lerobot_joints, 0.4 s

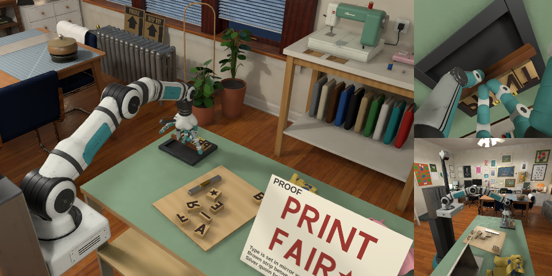R joints -11 63 52 3 60 8, 781 148 55, 6 6 -100, 100 3 7, 10, tips 0 -10 147, 111 -36 129, 8 12 148, -7 12 148, -111 -36 129. Torso joints 654. Base. Camera -298 -827 1044, 65 52 -56, 63 -78 1
{"j1.pos": -10.7, "j2.pos": 63.1, "j3.pos": 52.2, "j4.pos": 2.9, "j5.pos": 60.4, "j6.pos": 7.5, "grip.pos": 6, "thumb_x.pos": 0.0, "thumb_y.pos": -10.4, "thumb_z.pos": 146.8, "index_x.pos": 111.5, "index_y.pos": -36.5, "index_z.pos": 129.3, "middle_x.pos": 7.8, "middle_y.pos": 11.8, "middle_z.pos": 148.0, "ring_x.pos": -7.4, "ring_y.pos": 12.0, "ring_z.pos": 148.0, "little_x.pos": -111.5, "little_y.pos": -36.5, "little_z.pos": 129.2, "t1.pos": 653.5, "forward.pos": 0.0, "left.pos": 0.0, "turn_left.pos": 0.0}

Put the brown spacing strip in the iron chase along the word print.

{"j1.pos": -10.5, "j2.pos": 62.7, "j3.pos": 53.0, "j4.pos": 3.1, "j5.pos": 59.7, "j6.pos": 6.7, "grip.pos": 0, "thumb_x.pos": 0.0, "thumb_y.pos": 7.1, "thumb_z.pos": 135.7, "index_x.pos": 111.1, "index_y.pos": -36.1, "index_z.pos": 129.6, "middle_x.pos": 4.2, "middle_y.pos": -0.1, "middle_z.pos": 142.1, "ring_x.pos": -2.8, "ring_y.pos": 0.1, "ring_z.pos": 141.9, "little_x.pos": -111.1, "little_y.pos": -36.1, "little_z.pos": 129.6, "t1.pos": 653.5, "forward.pos": 0.0, "left.pos": -0.1, "turn_left.pos": 0.0}
